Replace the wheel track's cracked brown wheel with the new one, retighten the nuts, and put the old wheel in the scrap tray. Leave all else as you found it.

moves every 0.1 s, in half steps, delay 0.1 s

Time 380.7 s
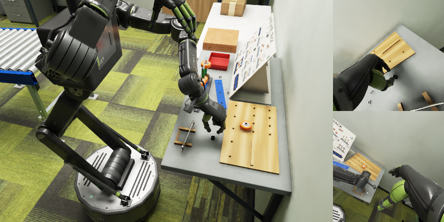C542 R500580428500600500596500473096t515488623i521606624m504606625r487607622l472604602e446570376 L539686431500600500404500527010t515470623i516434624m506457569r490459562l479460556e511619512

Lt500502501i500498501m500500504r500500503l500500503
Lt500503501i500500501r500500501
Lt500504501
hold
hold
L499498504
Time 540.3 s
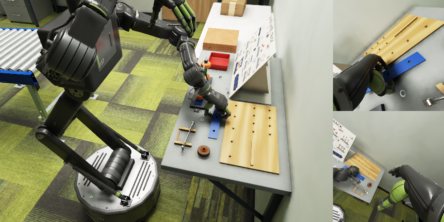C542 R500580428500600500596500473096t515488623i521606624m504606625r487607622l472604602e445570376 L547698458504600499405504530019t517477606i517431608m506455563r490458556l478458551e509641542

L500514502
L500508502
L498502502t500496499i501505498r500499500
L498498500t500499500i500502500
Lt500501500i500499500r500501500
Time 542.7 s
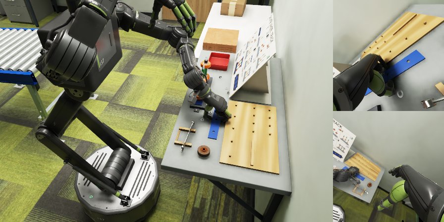C542 R500580428500600500596500473096t515488623i521606624m504606625r487607622l472604602e445570376 L547701458504600499405504529025t516481607i516426608m506456574r490460566l479461559e509643542

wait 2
L498500502
L498502502
L500504502
hold
Lt501500500i500499500
hold
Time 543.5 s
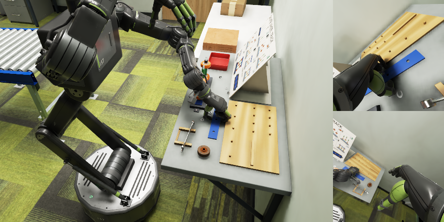C542 R500580428500600500596500473096t515488623i521606624m504606625r487607622l472604602e445570376 L547701458505600499405505530025t516481607i516426608m506456574r490460566l479461559e508643542

hold
Lt501495500i501505500
hold
hold
L498502502t499503500i500505500
Li500505500
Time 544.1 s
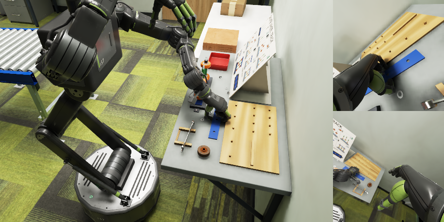C542 R500580428500600500596500473096t515488623i521606624m504606625r487607622l472604602e445570376 L548701458505600499405505529019t517477607i517429608m506456574r490460566l479461559e508643542

Li500501500
L496504501t500499500i500502499
Lt501496499i501502498m500500497r500500498l500499498
Lr500500497l500500497
Lt501496499i501504499m500500497
Lm500500497r500500497l501500498
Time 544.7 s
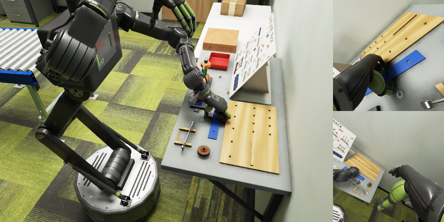C542 R500580428500600500596500473096t515488623i521606624m504606625r487607622l472604602e445570376 L547701458505600499405505529019t516478606i517431607m506456572r490460564l479460558e508643541

L498504502t500496499i500506499m500500497r500500497l501499498
Lt500496499m500500497l501499498
Lt500495498i501507498m500500497r500500497l500500498
Lm500500497l500500498
hold
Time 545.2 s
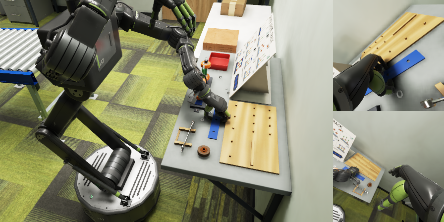C542 R500580428500600500596500473096t515488623i521606624m504606625r487607622l472604602e445570376 L547701458505600499405505530019t516477607i517431607m506456567r490460560l479460554e508643542

Lm500500497r500499498l500499498
L500498502
L500496502
L500494502m500499499r500499499l500499499
L500490502
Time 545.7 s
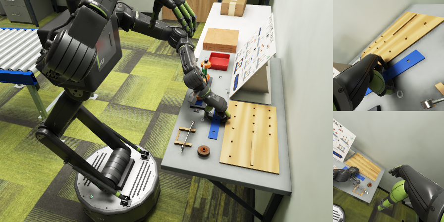C542 R500580428500600500596500473096t515488623i521606624m504606625r487607622l472604602e445570376 L547701458504600499405505530019t517477607i517431607m506456563r490459557l478459552e508643542

L498484502
L498480502i501508497r499499499
L498478502
L498478502
L498484502
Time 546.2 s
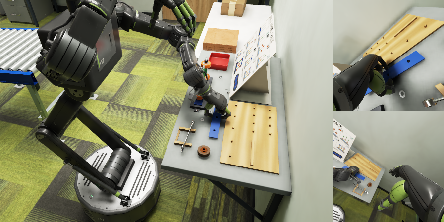C542 R500580428500600500596500473096t515488623i521606624m504606625r487607622l472604602e445570376 L547697458504600499405505530019t517477607i517431608m506455563r490458556l478458551e509642542

L498490502
hold
hold
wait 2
L500486500
L500472500
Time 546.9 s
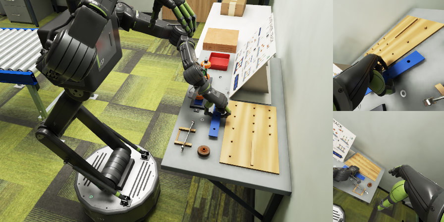C542 R500580428500600500596500473096t515488623i521606624m504606625r487607622l472604602e445570376 L547696458504600499405504529019t517477607i517431608m506455563r489457556l478458551e509641542

L500466500
L498468502
L498468502
L498470502
L496472501
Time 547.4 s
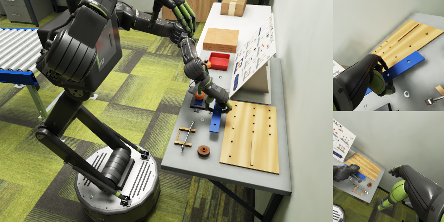C542 R500580428500600500596500473096t515488623i521606624m504606625r487607622l472604602e445570376 L547688458504600499405505529019t517477607i517431608m506455563r489457556l478458551e510638543

L496472501e506482499
L498480502
hold
hold
hold
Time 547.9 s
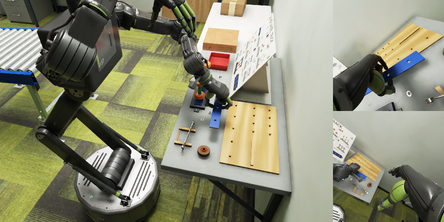C542 R500580428500600500596500473096t515488623i521606624m504606625r487607622l472604602e445570376 L547683458504600499405505529019t517477607i517431608m506455563r489457556l478458551e511635543

hold
L498480502498500502500
L498460502496500501500
L500450502494500501500
L500452502494500501500
L499454504496502501500
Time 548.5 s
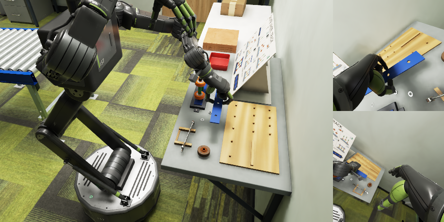C542 R500580428500600500596500473096t515488623i521606624m504606625r487607622l472604602e445570376 L547676458503600495404504529019t517477607i517431608m506455563r489457556l478458551e512633544

L499454506496502501500
L496452510496500501500
L495452515496500501500e503476519
L496454526t499496498e502476527
L495454534e501476533
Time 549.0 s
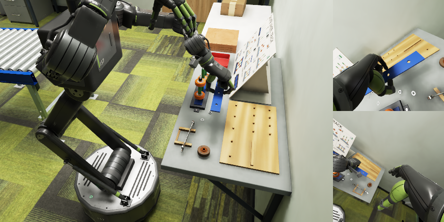C542 R500580428500600500596500473096t515488623i521606624m504606625r487607622l472604602e445570376 L547664460502600492405505530019t517477607i517431608m506455563r489457556l478458551e513628548

L493458541
L492464547
L490474551
L489484555
L489492557
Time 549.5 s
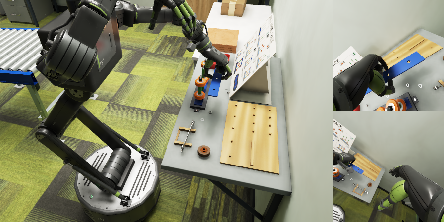C542 R500580428500600500596500473096t515488623i521606624m504606625r487607622l472604602e445571376 L545655472502600491405505530019t516477607i517431608m506455563r489457556l478458551e512623558

L487498557
L485498556
L485498554
L485500554
L485498554
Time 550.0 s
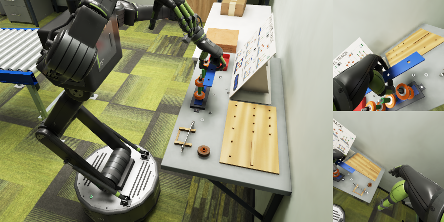C542 R500580428500600500596500473096t515488623i521606624m504606625r487607622l472604602e445571376 L542655487502600491405505530019t516477607i517431608m506455563r489457556l478458551e506623573

L483498554e469490554
L481500552
L484502546
L487502540
L488502535
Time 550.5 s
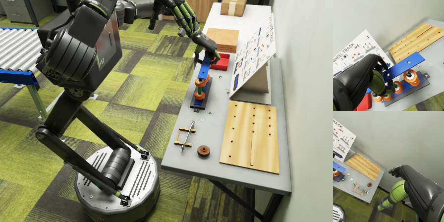C542 R500580428500600500596500473096t515488623i521606624m504606625r487607622l472604602e445570376 L538656501502600491405505530019t516477607i517431608m506455563r489457556l478458551e498622586

L489506531
L492512521
L496514510
L497510504
hold
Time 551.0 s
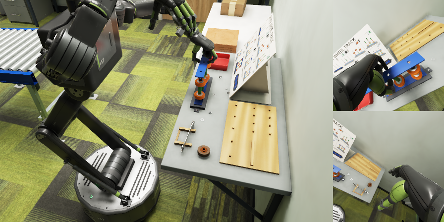C542 R500580428500600500596500473096t515488623i521606624m504606625r487607622l472604602e445570376 L536659507502600492405505530019t516477607i517431608m506455563r489457556l478458551e492622593

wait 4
L498496498
L497496495
hold
Lt498496498
hold
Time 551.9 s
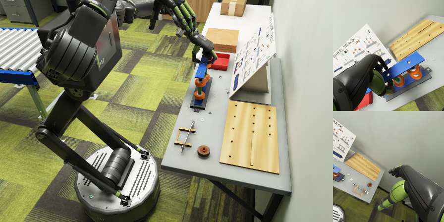C542 R500580428500600500596500473096t515488623i521606624m504606625r487607622l472604602e446570376 L536659507502600491405505530019t516477607i517431608m506455563r489457556l478458551e492622593

hold
L498500498496500501500
L498502498492500501500
L498504500494500501500
L498502500
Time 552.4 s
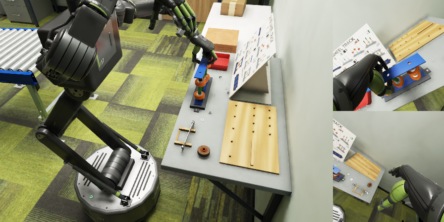C542 R500580428500600500596500473096t515488623i521606624m504606625r487607622l472604602e445570376 L536660506502599489405505530019t515477607i517431608m506455563r489457556l478458551e492622593

hold
hold
L498498500
hold
L498498500
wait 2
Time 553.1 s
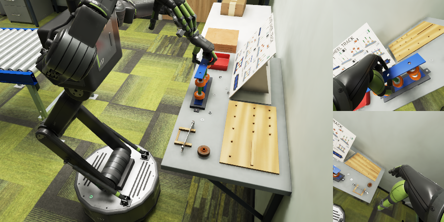C542 R500580428500600500596500473096t515488623i521606624m504606625r487607622l472604602e446570376 L536661506501599488405505530019t515477607i517431608m506455563r489457556l478458551e491623594

L496496501498494500500
L496496501498492500500
L496496501498494500500
hold
hold
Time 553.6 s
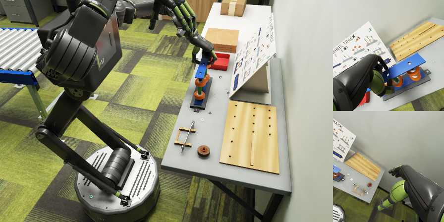C542 R500580428500600500596500473096t515488623i521606624m504606625r487607622l472604602e445570376 L536660507502599486403505526019t515477607i517431608m506455563r489457556l478458551e491623594

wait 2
L498498498
L498500498
L498502498
L498502500
L498500500
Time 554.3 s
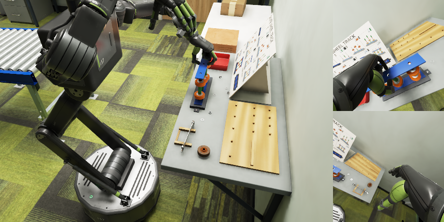C542 R500580428500600500596500473096t515488623i521606624m504606625r487607622l472604602e446570376 L536661506502599486403505526019t515477607i517431608m506455563r489457556l478458551e491623594

L498500500
L498500498
L498500498
L498500500t501496498
L498502500
